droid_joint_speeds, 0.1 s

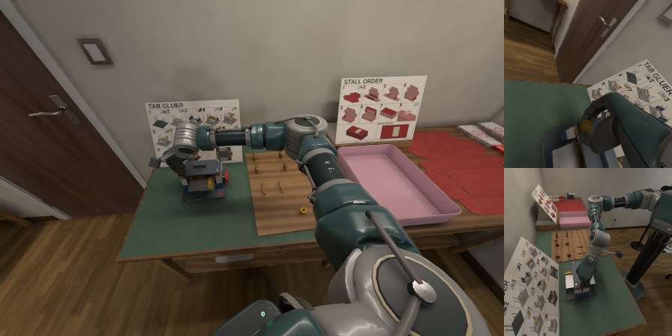R joints 82 33 -91 90 58 -54 43, 640 -19 134, 2 1 -100, 92 40 2, 18, tips 13 30 124, 23 62 125, 7 64 126, -10 43 56, -22 42 51. Torso joints 699. Base. Head -30 47. Camera 124 -42 620, 59 -34 -73, -50 -86 0

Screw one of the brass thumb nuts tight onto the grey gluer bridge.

[0.01, -0.04, 0.01, 0.03, -0.13, -0.18, 0.29, 0.97, 0.000, 0.000, 0.000, 0.000, 0.000, 0.000, 0.000, 0.000, 0.000, 0.000, 0.000, 0.000, 0.000, 0.000, 0.000, 0.000, 0.000, 0.000, 0.00, 0.00, 0.00]
